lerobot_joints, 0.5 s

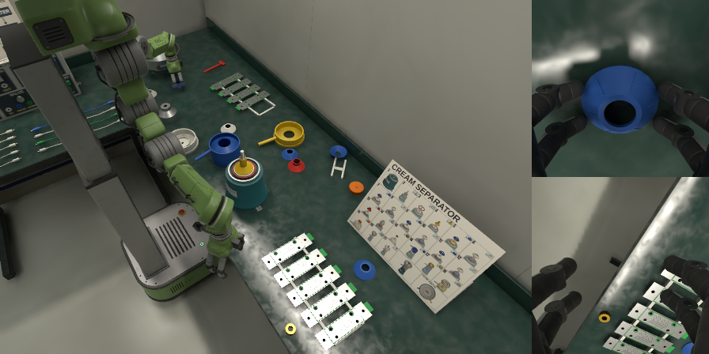R joints 88 -6 60 51 130 134 12, 97 -641 988, 0 0 -100, 86 51 0, 79, tips 19 -47 147, 18 48 147, -18 48 147, -18 -48 147. L joints 43 31 4 38 155 87 6, 441 537 792, 0 0 -100, 26 96 0, 65, tips 19 41 142, 18 -40 142, -18 -41 142, -18 41 142. Torso joints 841. Base. Camera -53 -1101 1919, 35 54 -77, 83 -56 -2
{"right_j1.pos": 88.0, "right_j2.pos": -5.8, "right_j3.pos": 60.2, "right_j4.pos": 51.4, "right_j5.pos": 130.2, "right_j6.pos": 134.1, "right_j7.pos": 11.6, "right_grip.pos": 63, "right_thumb_x.pos": 18.6, "right_thumb_y.pos": -47.5, "right_thumb_z.pos": 146.5, "right_index_x.pos": 18.4, "right_index_y.pos": 47.8, "right_index_z.pos": 146.7, "right_middle_x.pos": -18.4, "right_middle_y.pos": 48.0, "right_middle_z.pos": 146.5, "right_ring_x.pos": -18.4, "right_ring_y.pos": -48.0, "right_ring_z.pos": 146.6, "left_j1.pos": 43.3, "left_j2.pos": 31.2, "left_j3.pos": 4.2, "left_j4.pos": 37.7, "left_j5.pos": 154.6, "left_j6.pos": 86.8, "left_j7.pos": 6.2, "left_grip.pos": 51, "left_thumb_x.pos": 18.9, "left_thumb_y.pos": 40.7, "left_thumb_z.pos": 142.0, "left_index_x.pos": 18.4, "left_index_y.pos": -40.3, "left_index_z.pos": 141.7, "left_middle_x.pos": -18.4, "left_middle_y.pos": -40.6, "left_middle_z.pos": 141.7, "left_ring_x.pos": -18.4, "left_ring_y.pos": 40.5, "left_ring_z.pos": 141.6, "t1.pos": 840.9, "forward.pos": 0.0, "left.pos": 0.0, "turn_left.pos": 0.0}

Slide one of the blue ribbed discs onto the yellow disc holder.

{"right_j1.pos": 87.8, "right_j2.pos": -6.0, "right_j3.pos": 60.3, "right_j4.pos": 51.6, "right_j5.pos": 130.0, "right_j6.pos": 134.2, "right_j7.pos": 11.7, "right_grip.pos": 62, "right_thumb_x.pos": 18.6, "right_thumb_y.pos": -47.2, "right_thumb_z.pos": 146.5, "right_index_x.pos": 18.4, "right_index_y.pos": 47.7, "right_index_z.pos": 146.8, "right_middle_x.pos": -18.4, "right_middle_y.pos": 47.7, "right_middle_z.pos": 146.5, "right_ring_x.pos": -18.4, "right_ring_y.pos": -47.7, "right_ring_z.pos": 146.6, "left_j1.pos": 43.3, "left_j2.pos": 33.7, "left_j3.pos": 1.9, "left_j4.pos": 34.8, "left_j5.pos": 155.9, "left_j6.pos": 83.4, "left_j7.pos": 7.5, "left_grip.pos": 51, "left_thumb_x.pos": 18.9, "left_thumb_y.pos": 40.6, "left_thumb_z.pos": 142.1, "left_index_x.pos": 18.4, "left_index_y.pos": -40.1, "left_index_z.pos": 141.5, "left_middle_x.pos": -18.4, "left_middle_y.pos": -40.5, "left_middle_z.pos": 141.8, "left_ring_x.pos": -18.4, "left_ring_y.pos": 40.4, "left_ring_z.pos": 141.7, "t1.pos": 840.7, "forward.pos": 0.0, "left.pos": 0.0, "turn_left.pos": 0.0}
